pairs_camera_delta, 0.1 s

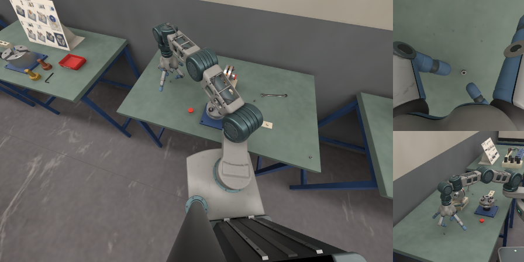R -155 -339 842, 1 43 90, -88 -42 21, 46, tips 0 -30 129, 124 0 138, 0 35 134, -124 0 138. Base. Camera 684, 0 -42 -91

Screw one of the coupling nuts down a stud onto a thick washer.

position x=-21 y=-11 z=+35 rotation rx=+1.0 ry=-1.5 rz=-2.1 grip=-15 thumb thumb_x=+0 thumb_y=+7 thumb_z=-1 index index_x=-1 index_y=+0 index_z=+0 middle middle_x=+0 middle_y=-10 middle_z=-7 ring ring_x=+0 ring_y=+0 ring_z=+0 | base forward=+0 left=+0 turn_left=+0.0
